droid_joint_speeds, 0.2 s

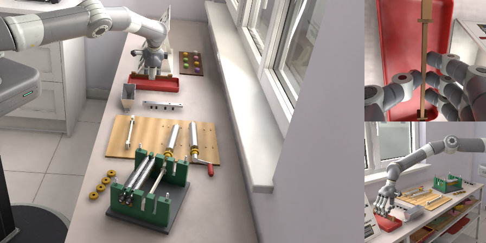R joints -65 81 35 40 -36 54 -53, 182 830 67, -19 35 -92, -43 81 40, 1, tips 0 -16 174, 30 8 178, 0 9 178, -30 9 177. Torso joints 781. Base. Camera 961 -597 858, -32 78 -54, 89 44 10

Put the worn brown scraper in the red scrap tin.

[-0.13, 0.23, 0.01, -0.42, -0.01, 0.20, -0.20, 1.00, 0.000, 0.000, 0.000, 0.000, 0.000, 0.000, 0.000, 0.000, 0.000, 0.000, 0.000, 0.000, 0.000, 0.000, 0.000, 0.00]
